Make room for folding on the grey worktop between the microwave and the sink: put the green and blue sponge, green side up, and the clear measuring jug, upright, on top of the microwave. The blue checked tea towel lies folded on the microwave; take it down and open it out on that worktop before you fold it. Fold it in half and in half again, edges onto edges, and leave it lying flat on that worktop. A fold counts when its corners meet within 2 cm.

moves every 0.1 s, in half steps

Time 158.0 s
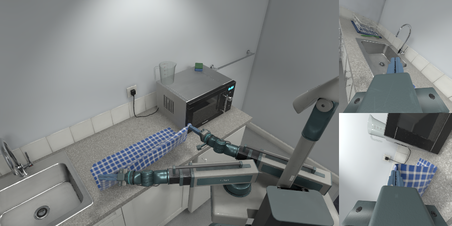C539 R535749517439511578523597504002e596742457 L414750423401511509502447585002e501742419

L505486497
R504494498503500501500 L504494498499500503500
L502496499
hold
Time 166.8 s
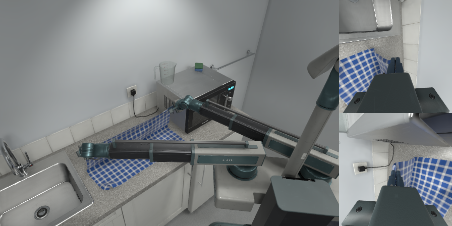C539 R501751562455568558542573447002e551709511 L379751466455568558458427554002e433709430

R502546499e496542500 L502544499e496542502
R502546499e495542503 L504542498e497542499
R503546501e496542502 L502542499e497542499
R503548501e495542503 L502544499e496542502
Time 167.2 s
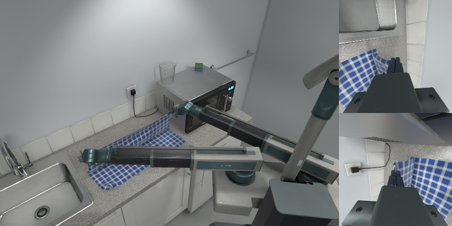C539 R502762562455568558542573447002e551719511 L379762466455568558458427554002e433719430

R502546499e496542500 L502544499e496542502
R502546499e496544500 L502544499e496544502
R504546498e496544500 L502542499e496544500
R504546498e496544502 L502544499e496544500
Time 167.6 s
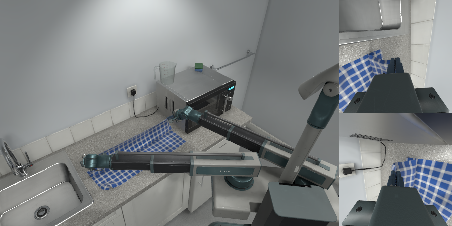C539 R502771562455568558542573447002e551729511 L379771466455568558458427554002e433729430

R502546499e495542503 L502544499e496542502
R503546501e495544503 L502544499e496544500
R503542501e496542500 L502538499e497542499
R502534499e498542496 L502532499e500542496
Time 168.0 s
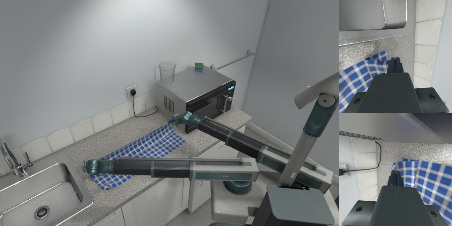C539 R502780562455568558542574447002e551739511 L379781467455568558458426554002e433739430

R502524499e498532496 L502522499e501532497
R502512499e497518499 L502510499e497518499
hold
hold
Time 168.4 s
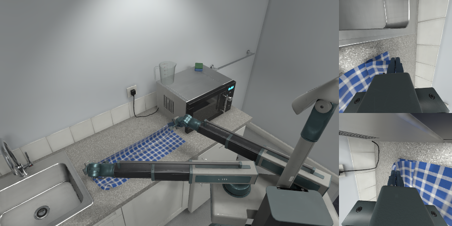C539 R502786562454566559541575448002e551744511 L379786467454566559459425553002e434744429

hold
hold
R498490505504500500500 L500488504504500503500
R494480514510500502500 L497478511508502507500
R489468523516498505500 L491466518512502514500
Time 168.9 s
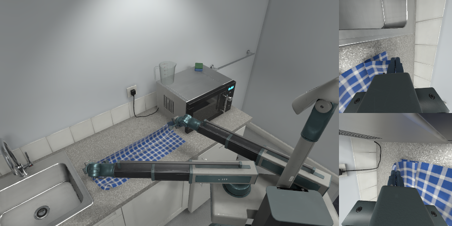C539 R501784563453564561541577451002e551743511 L379784468453564561461423551002e434743429

R487458531522496509500 L486456525514502520500
R482446539528498511500 L485444532518504522500
R478436545532498510500 L482434536522506525500
R476430546535498511500 L482428536523504527500
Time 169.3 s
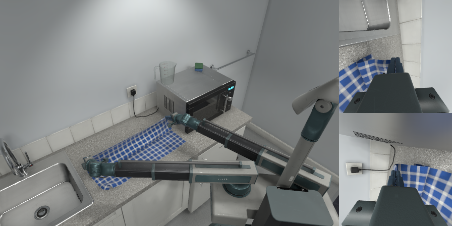C539 R497775570449550570537586465002e550743513 L375775473447550568474413543002e434743431

R478428545535498511500 L483426538522504529500
R480428544532498510500 L485428537521504528500
R481432541531498511500 L483432533519502524500
R485448532522498509500 L487446527515500517500
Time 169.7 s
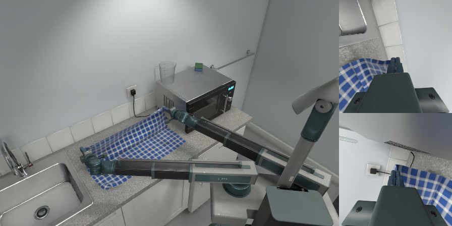C539 R491761580444528578530595488002e547743518 L371761482441527576493405529002e434743434

R489468523511500508500 L494466519511500508500
R497496513496500506500 L499494507503500496500
R504520500484500504500 L505520497495498487500
R514540488475500499500 L513538486489496479500
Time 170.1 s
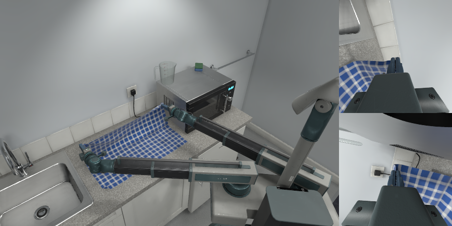C539 R489758584442522579525596491002e546743521 L370758485440522577495403524002e433743436

R522552477470500495500 L521550476485496476500
R532558461469502491500 L531556459483496475500
R539560449468502490500 L540558450480498474500
R546560441469502487500 L547558442478498475500
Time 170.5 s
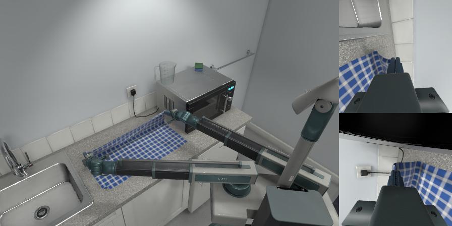C539 R495771577445544571530590468002e551743518 L376772477445544571475410536002e436743432

R550560439471502483500 L549558437475498477500
R548558440472502481500 L547556438473498478500
R545558443469502480500 L544556442473498478500
R540556450469502480500 L540554450473498478500
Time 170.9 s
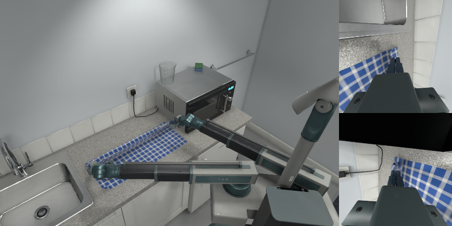C539 R506785564454565560541576449002e556743512 L386785464453565560460424552002e441743427

R535550458472500481500 L535548458473500478500
R529542465475500481500 L528540463475500481500
R525534469478500484500 L522532469478500484500
R518524477484500486500 L518522477485500488500
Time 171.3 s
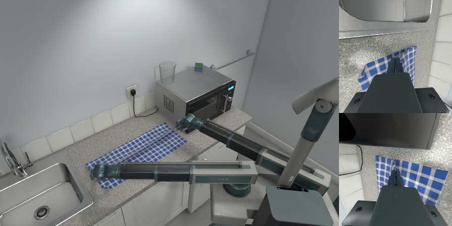C539 R512795556464581546550558436002e555743512 L393795456464581546450441564002e441743427

R513514486490500489500 L512512485489500492500
L508504494493500495500
R504498498497500499500 L504498498
L502496499500500500500
